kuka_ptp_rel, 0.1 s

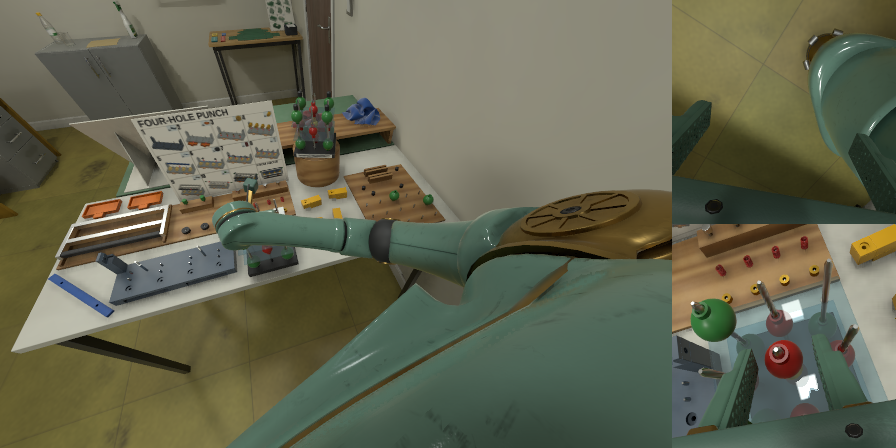R joints 42 14 -54 95 37 -118 -66, 550 -130 932, 60 -29 -74, -43 -90 0, 44. L joints -47 53 -14 126 39 -71 62, 97 335 749, 0 0 -100, 0 -100 0, 110. Torso joints 387. Base. Head -38 51. Camera 109 -47 1418, 49 -39 -78, -62 -79 0

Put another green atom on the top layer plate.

R: PTP_REL {A1 0.41, A2 -0.59, A3 2.47, A4 2.14, A5 2.73, A6 -4.89, A7 0.63}
